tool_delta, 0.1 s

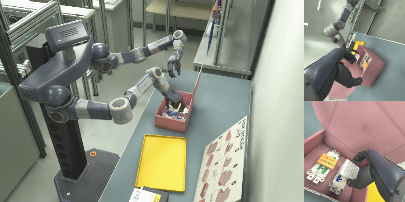R 125 1008 1149, 1 100 -1, 95 -2 -30, 50, tips 14 12 124, 24 77 125, 6 77 125, -10 42 56, -22 42 51. L 142 941 1370, 24 84 -49, 57 29 77, 52, tips 15 -13 124, 24 -80 125, 6 -80 125, -10 -40 66, -22 -39 60. Base. Camera 1954, 0 64 77, 100 0 0

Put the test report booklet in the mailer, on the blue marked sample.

R504502540499501500485t501510499i499495500m501496499r500500500l501500500 L500500500500500500501t500500500i500500500m500500500r500500500l500500500 B500500500
